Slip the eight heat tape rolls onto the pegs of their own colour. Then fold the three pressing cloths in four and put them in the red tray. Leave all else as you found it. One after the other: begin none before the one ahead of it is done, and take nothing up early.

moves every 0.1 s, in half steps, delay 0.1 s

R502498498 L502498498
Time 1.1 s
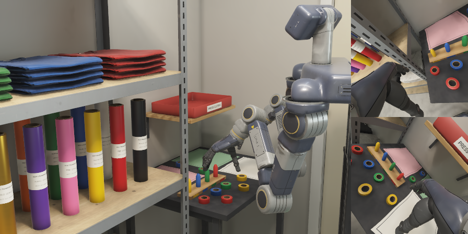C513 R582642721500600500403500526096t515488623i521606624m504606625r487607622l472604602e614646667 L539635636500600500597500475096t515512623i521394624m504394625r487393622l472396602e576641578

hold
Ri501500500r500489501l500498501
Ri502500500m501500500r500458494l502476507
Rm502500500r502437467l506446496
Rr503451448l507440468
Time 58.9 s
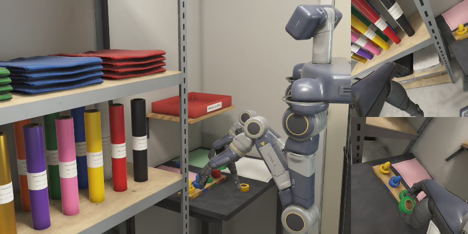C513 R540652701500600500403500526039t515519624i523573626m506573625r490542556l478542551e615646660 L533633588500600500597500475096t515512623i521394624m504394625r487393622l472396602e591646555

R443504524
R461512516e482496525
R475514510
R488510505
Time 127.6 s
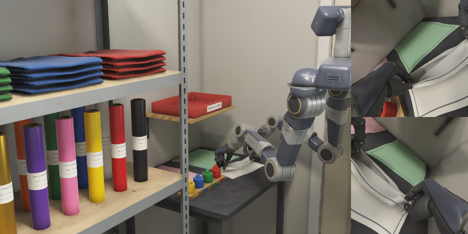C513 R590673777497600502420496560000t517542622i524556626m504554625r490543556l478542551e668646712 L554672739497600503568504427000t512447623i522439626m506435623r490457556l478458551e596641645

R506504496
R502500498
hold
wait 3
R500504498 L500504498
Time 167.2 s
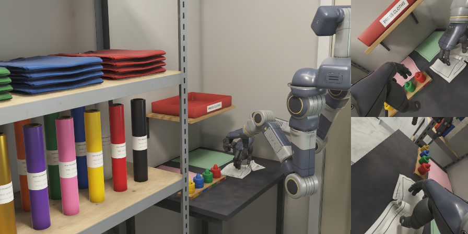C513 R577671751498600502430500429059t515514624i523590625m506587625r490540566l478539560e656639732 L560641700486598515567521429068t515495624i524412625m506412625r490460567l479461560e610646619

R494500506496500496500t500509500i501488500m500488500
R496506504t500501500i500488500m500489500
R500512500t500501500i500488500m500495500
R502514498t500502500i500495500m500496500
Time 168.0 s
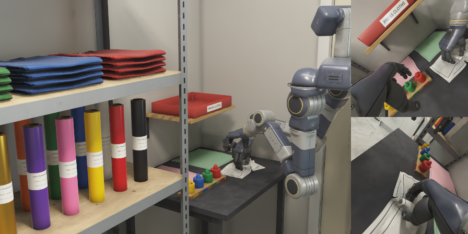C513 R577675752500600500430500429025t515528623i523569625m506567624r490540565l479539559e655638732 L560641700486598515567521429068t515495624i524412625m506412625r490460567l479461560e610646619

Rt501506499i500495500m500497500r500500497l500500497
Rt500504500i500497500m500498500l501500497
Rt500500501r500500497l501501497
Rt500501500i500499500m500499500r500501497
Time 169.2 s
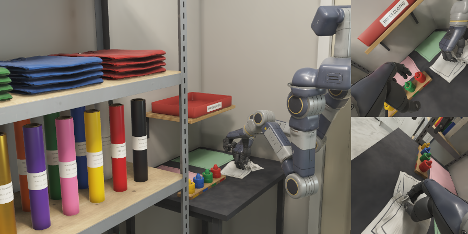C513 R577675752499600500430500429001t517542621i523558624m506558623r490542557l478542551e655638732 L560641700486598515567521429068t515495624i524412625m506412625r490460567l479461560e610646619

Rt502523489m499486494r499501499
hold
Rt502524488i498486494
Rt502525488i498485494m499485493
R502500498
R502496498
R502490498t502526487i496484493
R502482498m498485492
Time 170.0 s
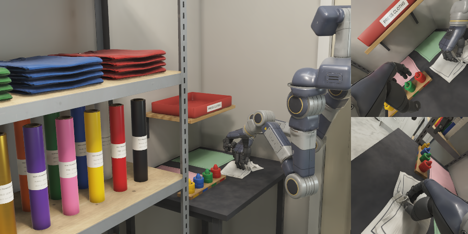C513 R577675752500600500430500429000t518542622i524558625m507557624r489543556l478542551e655638732 L560641700486598515567521429068t515495624i524412625m506412625r490460567l479461560e610646619

R502474498
R502472498t502526487
R500474500i498482493
R500480500
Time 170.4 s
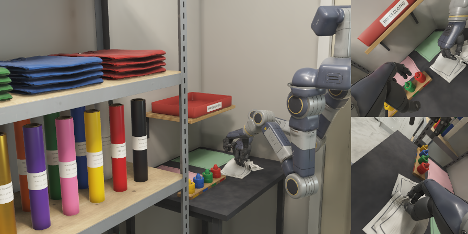C513 R577670752499600500430500429000t516542622i522559625m503555624r489543556l478542551e654638733 L560641700486598515567521429068t515495624i524412625m506412625r490460567l479461560e610646619

R500484500
Rm502486493
hold
hold
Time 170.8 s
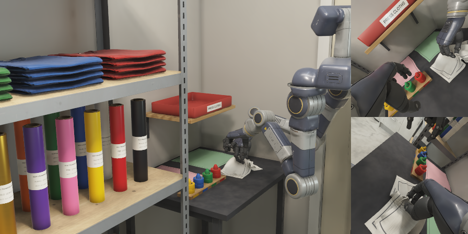C513 R577667752499600500430500429000t516542622i522559626m501554624r489543556l478542551e654637734 L560641700486598515567521429068t515495624i524412625m506412625r490460567l479461560e610646619

Rt503527486
R502498500i498481492
R502490500
R502478498
R504468496
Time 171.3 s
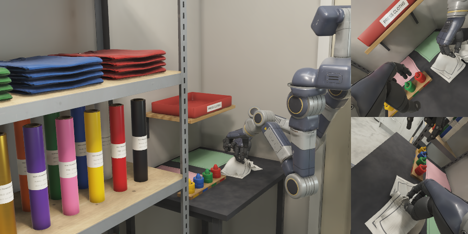C513 R577666752499600500430500429000t516542622i522559626m501553624r489543556l478542551e654637734 L560641700486598515567521429068t515495624i524412625m506412625r490460567l479461560e610646619

R504462496
R504458498
R504456498
R506458496
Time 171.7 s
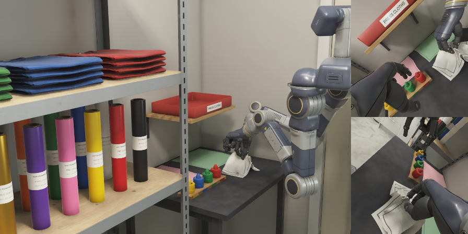C513 R577658752499600500430500429000t516542622i522559626m501553624r489543556l478542551e652636736 L560641700486598515567521429068t515495624i524412625m506412625r490460567l479461560e610646619

R506458494
R504458496
R504458496
R504460496
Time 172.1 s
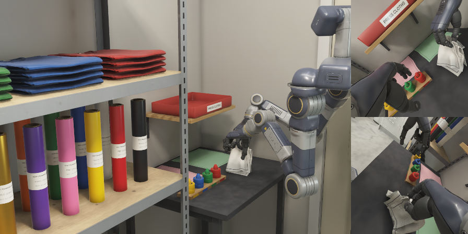C513 R578649751499600500429500429000t516542622i522559626m501553624r489543556l478542551e650634738 L560641700486598515567521429068t515495624i524412625m506412625r490460567l479461560e610646619

R504458498
R504462498
R504468498
R504476498
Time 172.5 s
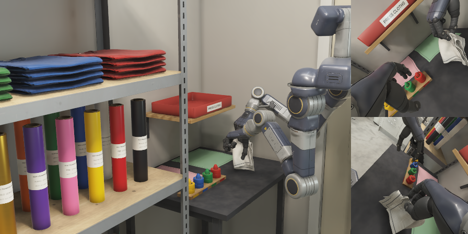C513 R579641751499600500430500429000t516542622i522559626m501553624r489543556l478542551e648632740 L560641700486598515567521429068t515495624i524412625m506412625r490460567l479461560e610646619

R504482498500500498500
R502488496
hold
hold
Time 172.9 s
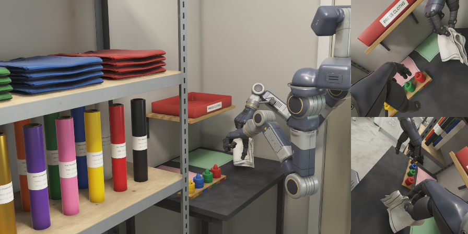C513 R579638751500600500430500429000t516542622i522559626m501553624r489543556l478542551e647631741 L560641700486598515567521429068t515495624i524412625m506412625r490460567l479461560e610646619

hold
hold
R502496500 L502494498
R502486500e502486502 L502486498e500488502
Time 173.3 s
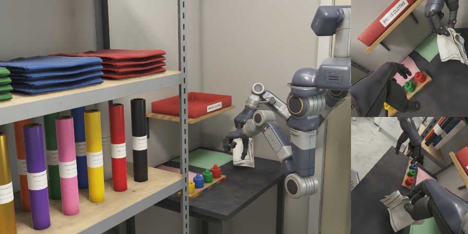C513 R579638751500600500430500429000t516542622i522559626m501553624r489543556l478542551e647631741 L560641700486598515567521429068t515495624i524412625m506412625r490460567l479461560e610646620

R502474498e502474502 L500474500e500474502
R502464498e502464500 L500464500e500462500
R502456498e500458500 L502456498e498458502
R500446498e496454504 L502448498e496456508
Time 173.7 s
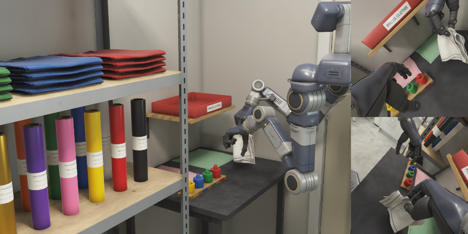C513 R579631751500600500430500429000t516542622i522559626m501553624r489543556l478542551e647624741 L560635700486598515567521429068t515495624i524412625m506412625r490460567l479461560e609639620

R500448498e496454504 L502448498e495458508
R502452498e498456502 L502452498e496458506
R502456498e500458500 L500456498e498458504
R502456498e500458500 L502458498e498458502
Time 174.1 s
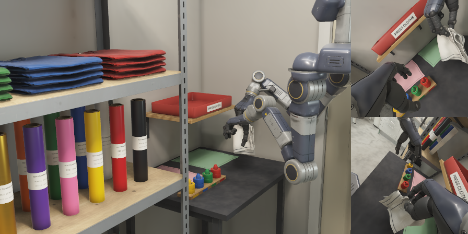C513 R579620751500600500430500429000t516542622i522559626m501553624r489543556l478542551e647614742 L560624700486598515567521429068t515495624i524412625m506412625r490460567l479461560e609630621

R502460500e500460500 L502460498e500460500
R502460500e500460500 L502460498e498460502
R502460498e500460500 L500460498e498460502
R500462498e500460500 L500462498e500460500
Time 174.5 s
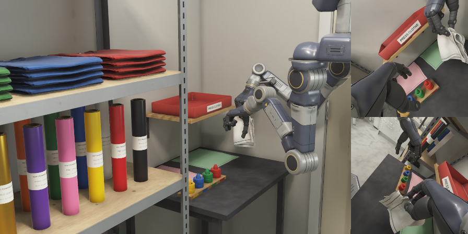C513 R579612751500600500430500429000t516542622i522559626m501553624r489543556l478542551e647605742 L560615700486598515567521429068t515495624i524412625m506412625r490460567l479461560e609621621

R500460498e500460500 L502462500e500460500
R502458498e500460500 L502460498e500460502
R502458498e500460500 L502458498e498460502
R502460498e500460500 L502458498e498460502
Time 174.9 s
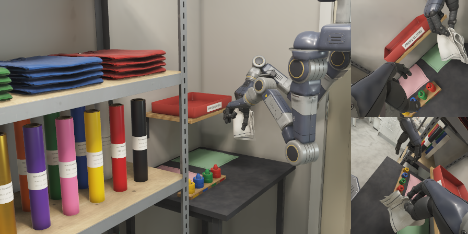C513 R579603751500600500430500429000t516542622i522559626m501553624r489543556l478542551e647596742 L560606700486598515567521429068t515495624i524412625m506412625r490460567l479461560e609612621

R502460498e500460500 L500458498e498460502
R502460498e500460500 L502460498e500460500
R502460498e500460500 L502462498e500460500
R502460498e500460500 L502462498e500460500
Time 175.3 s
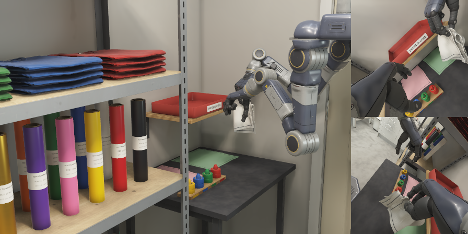C513 R579594751500600500430500429000t516542622i522559626m501553624r489543556l478542551e647588742 L560598700486598515567521429068t515495624i524412625m506412625r490460567l479461560e609604621

R500464498e502462498 L502464498e502460498
R500472498e504466496 L502474498e505462492
R502484498e504480496 L502486498e504476494
hold
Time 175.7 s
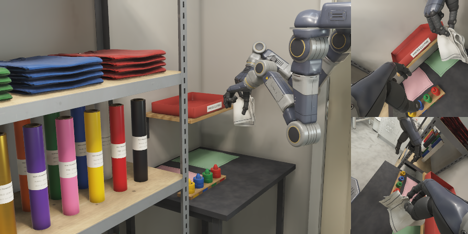C513 R579588751500600500430500429000t516542622i522559626m501553624r489543556l478542551e648581741 L560591700486598515567521429068t515495624i524412625m506412625r490460567l479461560e610596619

hold
hold
hold
hold
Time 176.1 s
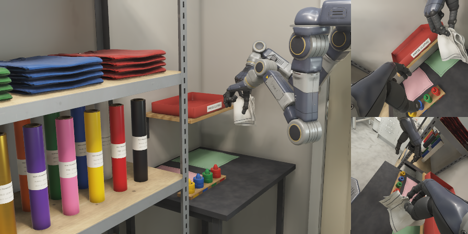C513 R579588751500600500430500429000t516542622i522559626m501553624r489543556l478542551e648581741 L560591700486598515567521429068t515495624i524412625m506412625r490460567l479461560e610596619

hold
hold
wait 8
R500492498500506502500
R500484498498512504500
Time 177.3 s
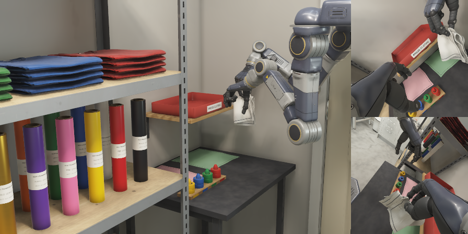C513 R579588751500600500429500429000t516542622i522559626m501553624r489543556l478542551e648581741 L560591700486598515567521429068t515495624i524412625m506412625r490460567l479461560e610596619

R502476498496520506500
R502470500496524506500
R500468500496526506500
R498470500496526506500
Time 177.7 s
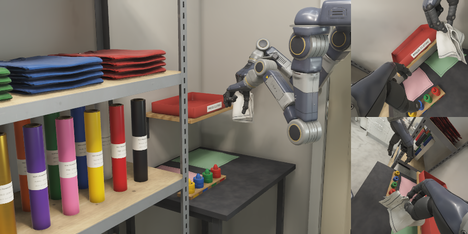C513 R579582751496600498419495441000t516542622i522559626m501553624r489543556l478542551e648582740 L560591700486598515567521429068t515495624i524412625m506412625r490460567l479461560e610596619

R500470498496526506500
R500468498496526506500
R500468496496526508500
R500468496498524508500
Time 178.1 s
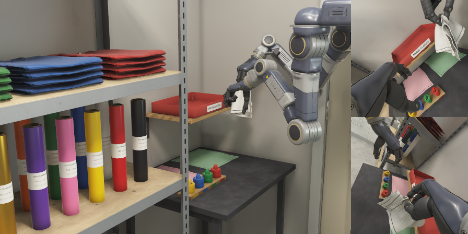C513 R578576751490599497410490458000t516542622i522559626m501553624r489543556l478542551e649583738 L560591700486598515567521429068t515495624i524412625m506412625r490460567l479461560e610596619

R500468498496524506500
R498470500496526506500
R496472502498526508500
R494476504498526508500
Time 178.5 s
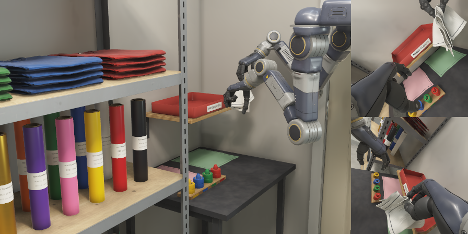C513 R577569751484599497404484477000t516542622i522559626m501554624r489543556l478542551e648584737 L560591700486598515567521429068t515495624i524412625m506412625r490460567l479461560e610596619

R492478504498526508500
R490482505501524510500
R488482505503524510500
R488482507503526510500
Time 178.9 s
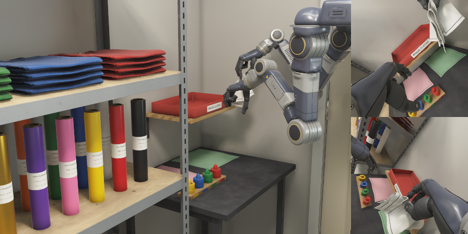C513 R575565753477597500403477495000t515542622i522559626m501554624r489543556l478542551e648584736 L560591700486598515567521429068t515495624i524412625m506412625r490460567l479461560e610596619

R490482507503526510500
R490482507503524510500
R488482505501524510500
R486482505501526510500
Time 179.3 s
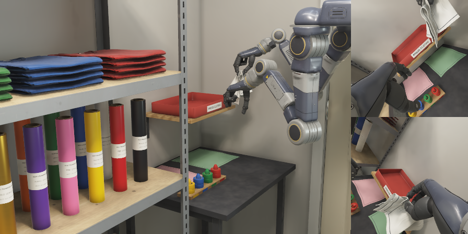C513 R572561755471595507405470513000t515542622i522559626m501554624r489543556l478542551e648585733 L560591700486598515567521429068t515495624i524412625m506412625r490460567l479461560e610596619

R486482505503526510500
R486480507503524510500
R485480509500524508500
R483482511500526508500
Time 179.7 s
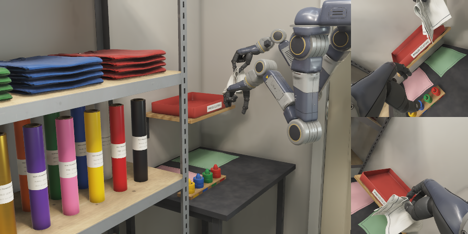C513 R568557757466593513412463530000t515542622i522559626m501554624r489543556l478542551e646585732 L560591700486598515567521429068t515495624i524412625m506412625r490460567l479461560e610596619

R469488520500524506500
R454494529500522502500
R444500535498520498500
R440504540498518496500
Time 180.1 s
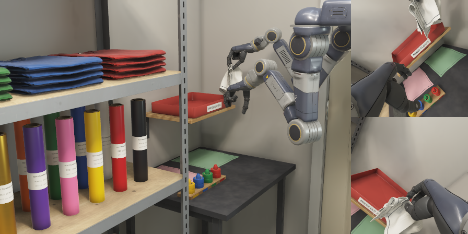C513 R560555763466592519420462545000t515542622i522559625m501554624r489543556l478542551e640581733 L560591700486598515567521429068t515495624i524412625m506412625r490460567l479461560e610596619

R438508542498516494500
R438512542498514494500
R452524533498510496500 L502498498
R469536520498506496500
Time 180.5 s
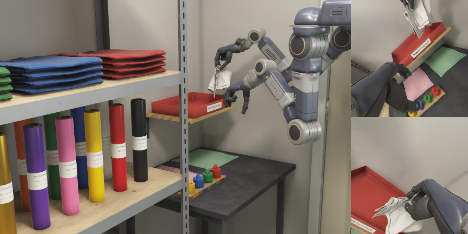C513 R547558773473594520424466555000t515542622i522558625m501554624r489543556l478542551e632575736 L560591700486598515567521429068t515495624i524412625m506412625r490460567l479461560e610596619

R483536509
R492528504498500498500
R498516500
hold
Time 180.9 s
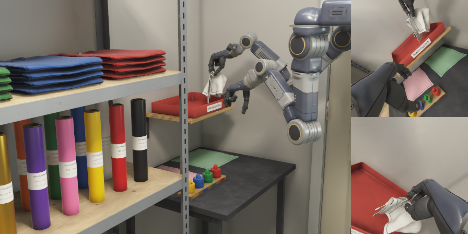C513 R543565775475595518424469557000t515542622i522558625m501554624r489543556l478542551e633576735 L560591700486598515567521429068t515495624i524412625m506412625r490460567l479461560e610596619

hold
hold
hold
hold
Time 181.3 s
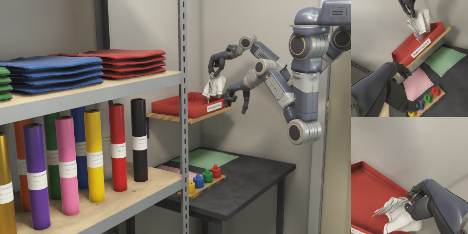C513 R543565775475595518424469557000t515542622i522558625m501554624r489543556l478542551e633576735 L560591700486598515567521429068t515495624i524412625m506412625r490460567l479461560e610596619

hold
hold
hold
hold
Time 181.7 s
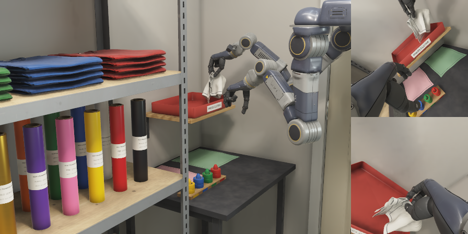C513 R543565775475595518424469557000t515542622i522558625m501554624r489543556l478542551e633576735 L560591700486598515567521429068t515495624i524412625m506412625r490460567l479461560e610596619

hold
hold
hold
hold
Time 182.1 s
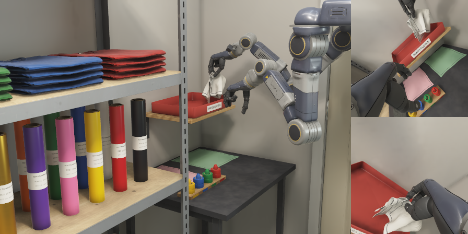C513 R543565775475595518424469557000t515542622i522558625m501554624r489543556l478542551e633576735 L560591700486598515567521429068t515495624i524412625m506412625r490460567l479461560e610596619

hold
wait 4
R510482493502500502500
R519468485502500504500
R532466472504500506500
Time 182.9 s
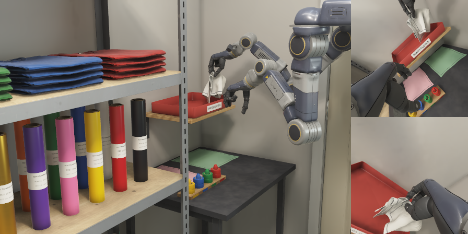C513 R544563774474595519424468557000t515542622i522558625m501554624r489543556l478542551e633576735 L560591700486598515567521429068t515495624i524412625m506412625r490460567l479461560e610596619

R546474461504500506500
R553486453504500506500
R557498450504500504500
R561508452504500504500
